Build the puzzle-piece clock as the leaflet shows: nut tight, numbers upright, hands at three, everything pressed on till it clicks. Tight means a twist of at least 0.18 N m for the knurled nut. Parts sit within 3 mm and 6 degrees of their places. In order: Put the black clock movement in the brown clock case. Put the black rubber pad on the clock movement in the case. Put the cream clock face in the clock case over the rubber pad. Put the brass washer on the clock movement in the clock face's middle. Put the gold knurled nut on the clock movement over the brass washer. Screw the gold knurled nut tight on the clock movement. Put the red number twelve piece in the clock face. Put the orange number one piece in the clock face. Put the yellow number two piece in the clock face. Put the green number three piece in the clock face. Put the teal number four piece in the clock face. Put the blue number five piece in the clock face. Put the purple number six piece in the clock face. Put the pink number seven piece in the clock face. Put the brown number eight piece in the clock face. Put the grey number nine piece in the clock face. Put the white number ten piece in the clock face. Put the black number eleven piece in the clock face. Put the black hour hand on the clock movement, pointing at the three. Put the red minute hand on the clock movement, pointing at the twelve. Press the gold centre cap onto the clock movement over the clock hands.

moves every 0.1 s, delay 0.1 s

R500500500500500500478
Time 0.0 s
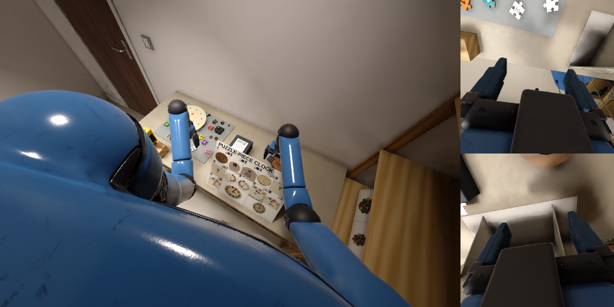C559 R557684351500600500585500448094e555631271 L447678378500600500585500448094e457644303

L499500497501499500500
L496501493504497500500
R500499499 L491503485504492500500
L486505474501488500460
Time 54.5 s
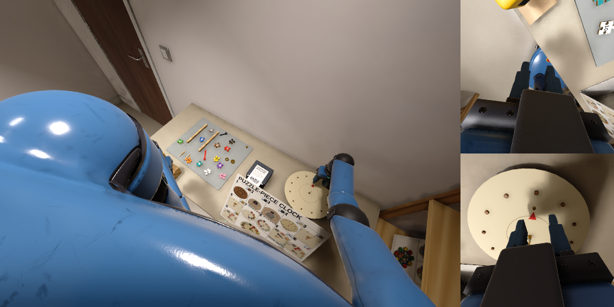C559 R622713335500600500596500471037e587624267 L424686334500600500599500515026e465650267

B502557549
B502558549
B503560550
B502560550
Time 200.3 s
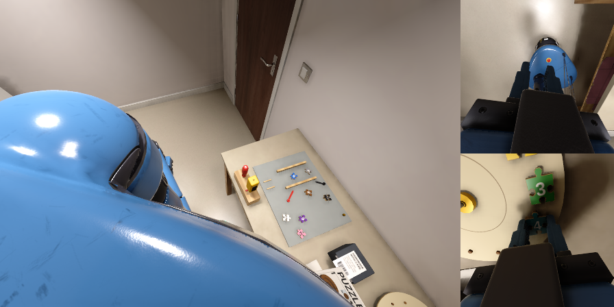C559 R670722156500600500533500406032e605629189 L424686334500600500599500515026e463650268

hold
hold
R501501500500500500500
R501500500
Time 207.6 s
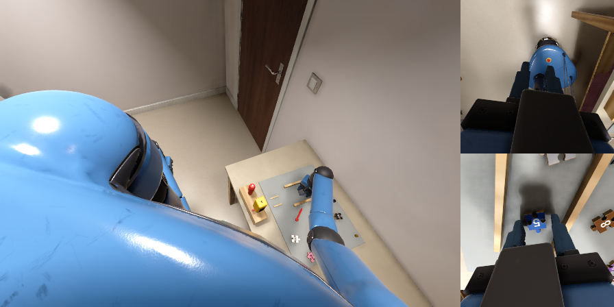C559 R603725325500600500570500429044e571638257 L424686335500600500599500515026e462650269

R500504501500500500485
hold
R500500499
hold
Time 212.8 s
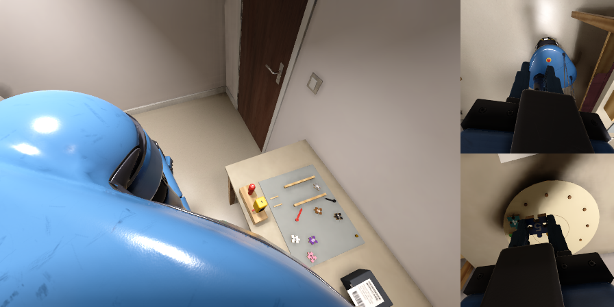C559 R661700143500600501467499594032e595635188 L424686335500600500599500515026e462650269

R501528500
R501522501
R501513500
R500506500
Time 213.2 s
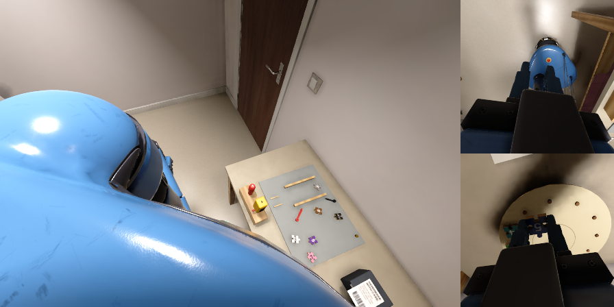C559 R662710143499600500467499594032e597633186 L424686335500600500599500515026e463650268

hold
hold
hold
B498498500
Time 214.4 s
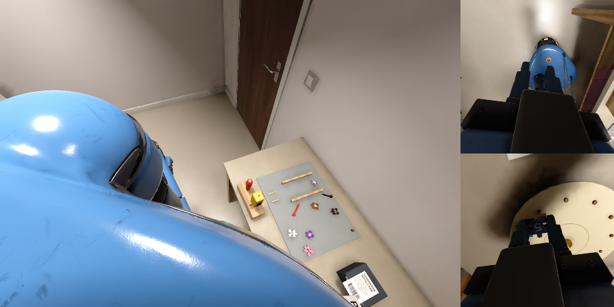C559 R662711143500600500467500594032e597633186 L424686335500600500599500515026e463650269

hold
hold
hold
hold
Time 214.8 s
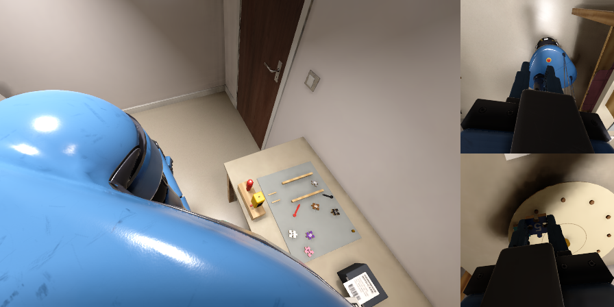C559 R662711143500600500467500594032e597633186 L424686335500600500599500515026e462650269

hold
R498503501
R497509500
R498511499
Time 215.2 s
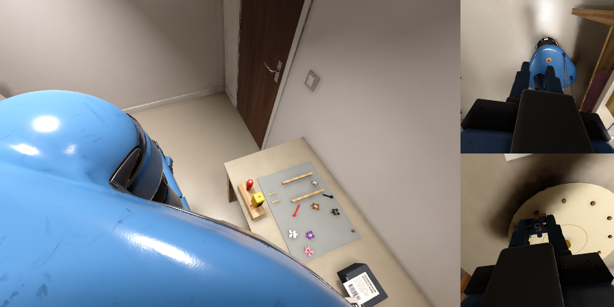C559 R662713143500600500467500594032e598632185 L424686334500600500599500515026e463650268

R499510498500501500500
R499506498
hold
R500499501
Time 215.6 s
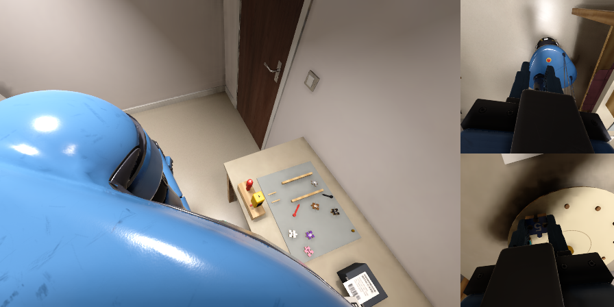C559 R661716143499600500468500595032e598632185 L424686335500600500599500515026e462650269

hold
hold
hold
R501508500500500500490
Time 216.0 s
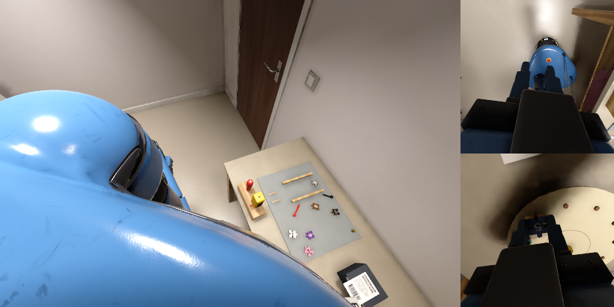C559 R661716143500600500468500595032e598632185 L424686334500600500599500515026e463650268

R501515500500499500490
R501514500500499499490
R500511500
R500507500
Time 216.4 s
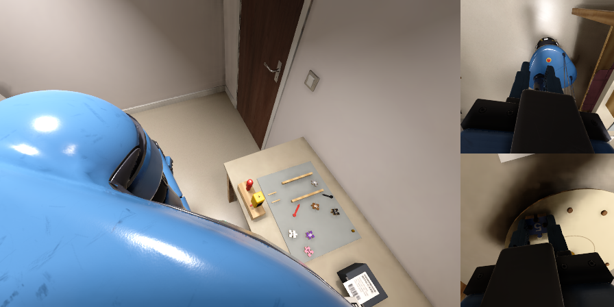C559 R661721143500600500467500594031e601630184 L424686335500600500599500515026e463650268

R500506500
hold
hold
R500504500
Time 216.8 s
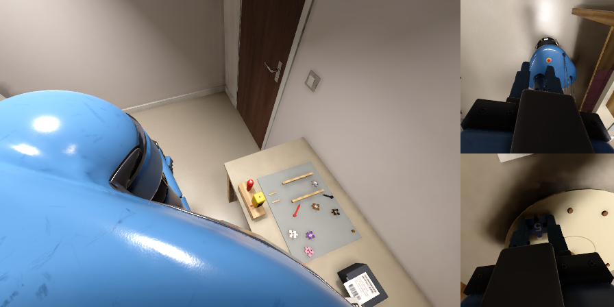C559 R662722142501600500467500594031e603628182 L425686334500600500599500515026e463650268

R499502500500500501514
R499502500500500501510
hold
hold
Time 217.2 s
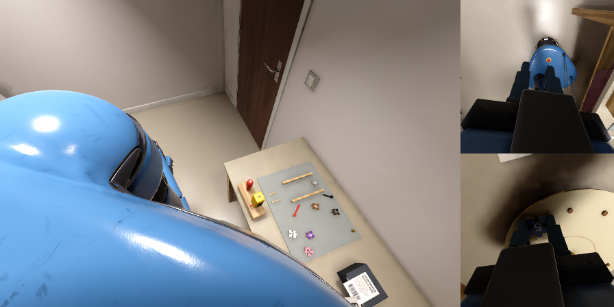C559 R662721143500600501467500594031e602629183 L424686334500600500599500515026e463650268

hold
hold
R500498500
R500492500
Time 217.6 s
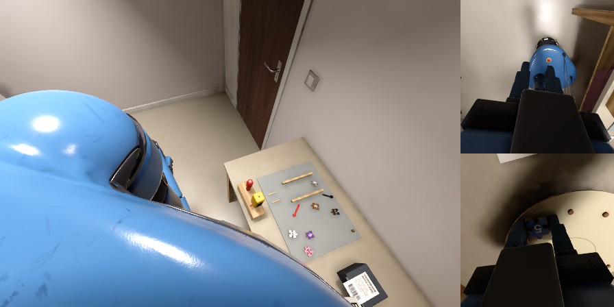C559 R661722143500600500467499594041e601629183 L424686335500600500599500515026e462650268

R500484501
R500472500
R501460500
R501453500
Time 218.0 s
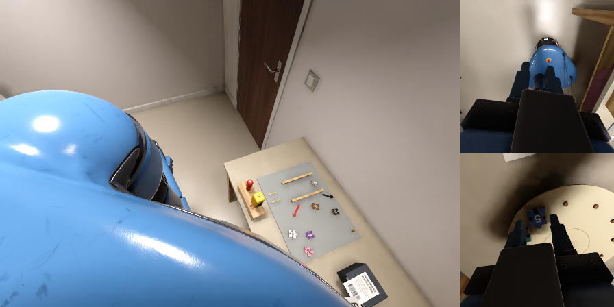C559 R661712143500600500467500594041e598632185 L424686335500600500599500515026e463650268

R500451501500500500500
R498453503500498500500
R495459508500495500500
R489471520500486501500
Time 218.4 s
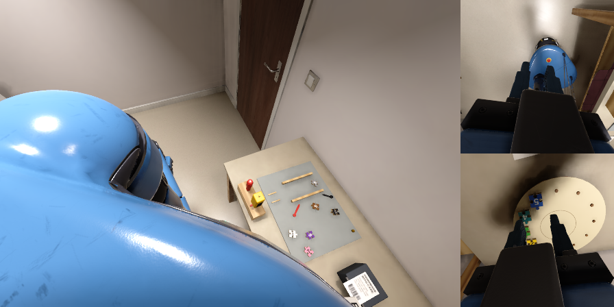C559 R661691144501600500465501594041e594635188 L424686335500600500599500515026e463650268

R483484532501477501500
R480493542501470501500
R478499549500466501500
R476501551500464500500
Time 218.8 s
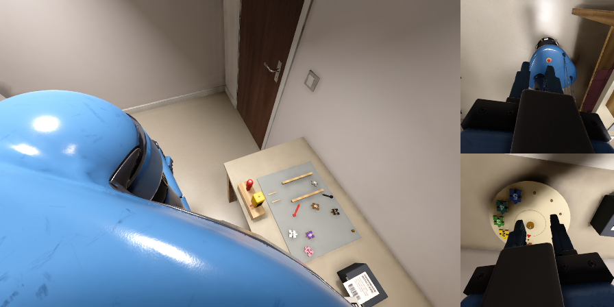C559 R653685159500600500433500574041e587641196 L424686335500600500599500515026e463650268

R475501552501464500503
R475501551501464501500
R476501550500465501500
R476501550500465500500
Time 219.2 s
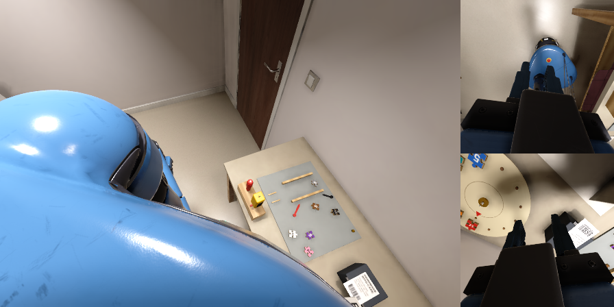C559 R643685181500600500404500529044e573648208 L424686335500600500599500515026e463650268

R475501549501464501500
R475501549501464501500
R477501549501464500500
R477501549501464500500
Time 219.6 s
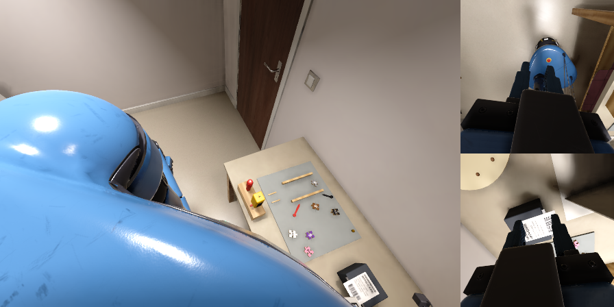C559 R632685203500600499403500475044e558650215 L424686335500600500599500515026e463650268

R477500549501465501500
R478500549500465501500
R478501549501464500500
R477501550501464500500
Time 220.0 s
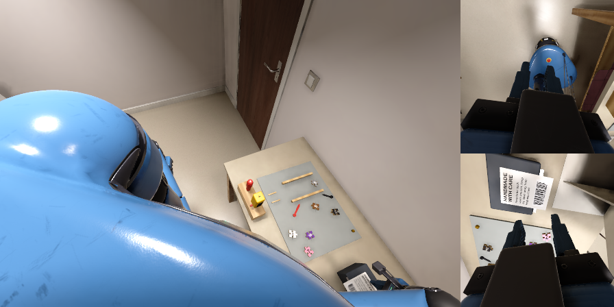C559 R622685225500600499430499429044e548650215 L424686335500600500599500515026e463650268

R476501551501465501500
R475501552501464501500
R476500550501464500500
R476500550501464500500
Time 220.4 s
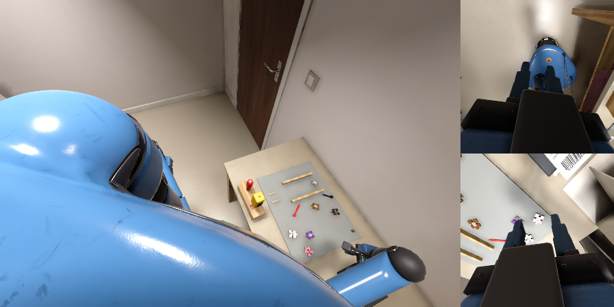C559 R612685247500600499477499403044e544650212 L424686335500600500599500515026e463650268

R476500549501466501500
R479501543501469501500
R483505535501475501500
R490517523501484501500
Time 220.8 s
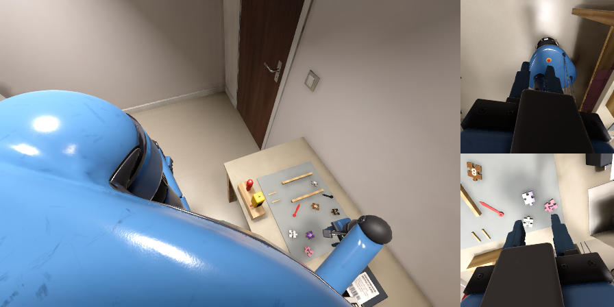C559 R602685267500600499525499403044e548650211 L424686335500600500599500515026e463650268

R496529510501493500500
R499541503501498500500
R500548500
R501549500
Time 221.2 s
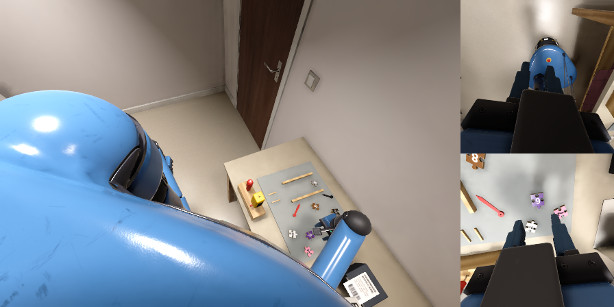C559 R600700271500600500535500406044e549650211 L424686335500600500599500515026e463650268

R501546501
R500534501
R500521501
R500510501
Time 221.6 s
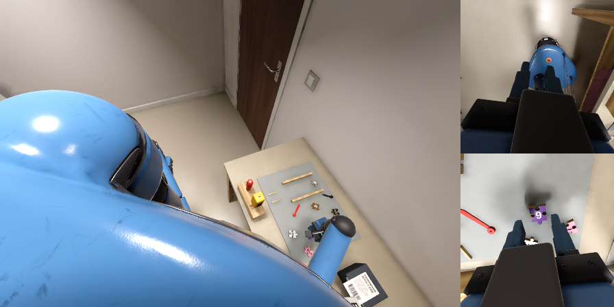C559 R600717271500600500535500406044e548650211 L424686335500600500599500515026e463650268

hold
hold
R499507498500501500500
R498515496500502500500
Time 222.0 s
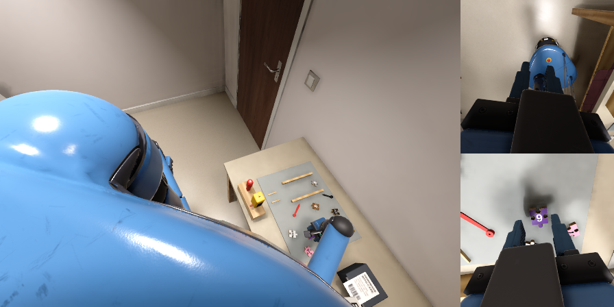C559 R600719271500600500535500406044e549650211 L424686335500600500599500515026e463650268

R498518497
R499517499
R500510500
R500503499500500500485
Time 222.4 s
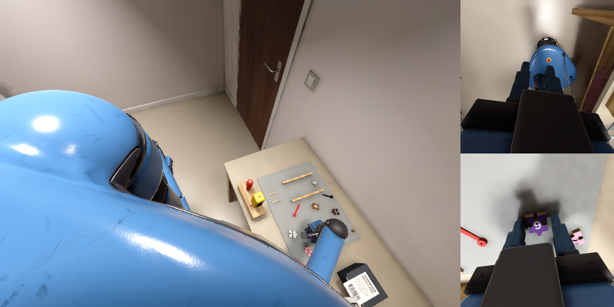C559 R600727270500600500533500406044e549650211 L424686335500600500599500515026e463650268

R500501499
hold
hold
hold
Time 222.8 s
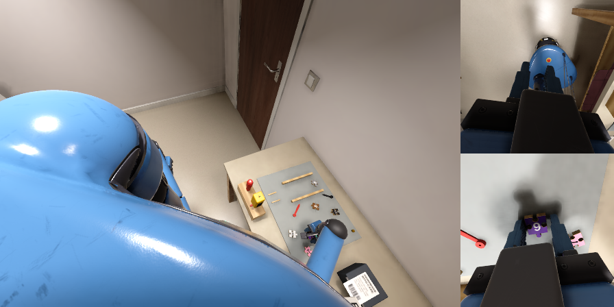C559 R600727270500600500533500406035e549650211 L424686335500600500599500515026e463650268

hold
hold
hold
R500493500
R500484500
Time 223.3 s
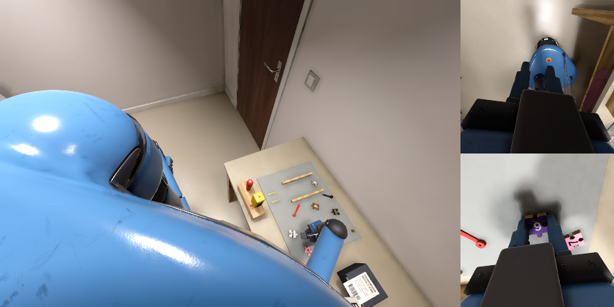C559 R600727270500600500533500406032e549650211 L424686335500600500599500515026e463650268

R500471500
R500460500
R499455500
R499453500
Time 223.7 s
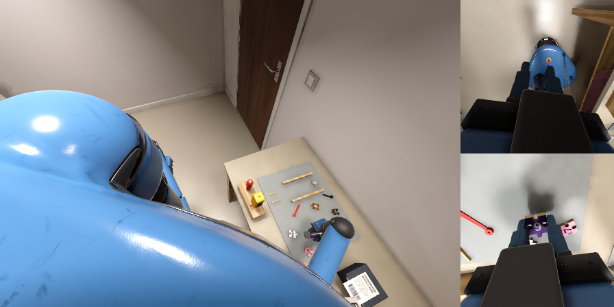C559 R600715270500600500533500406032e548650210 L424686335500600500599500515026e463650268

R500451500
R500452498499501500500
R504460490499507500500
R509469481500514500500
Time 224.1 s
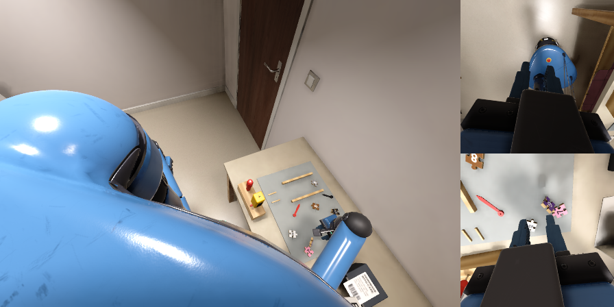C559 R600694270500600500533500406029e548650210 L424686335500600500599500515026e463650268

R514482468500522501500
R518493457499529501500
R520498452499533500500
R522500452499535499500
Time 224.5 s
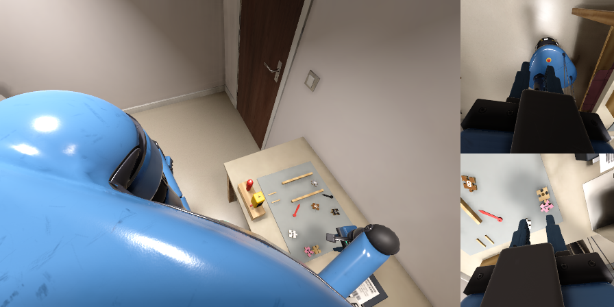C559 R605685257499600500501500400029e545650210 L424686335500600500599500515026e463650268

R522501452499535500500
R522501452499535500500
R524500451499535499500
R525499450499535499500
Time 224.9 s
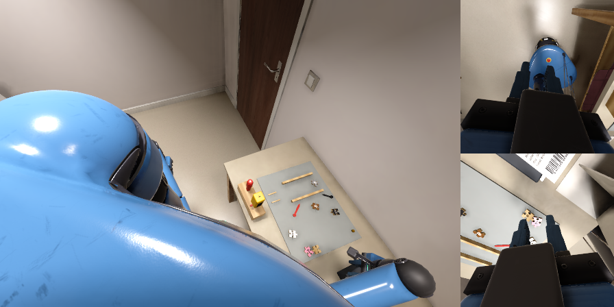C559 R615685235499600500450500413029e542649212 L424686335500600500599500515026e463650268

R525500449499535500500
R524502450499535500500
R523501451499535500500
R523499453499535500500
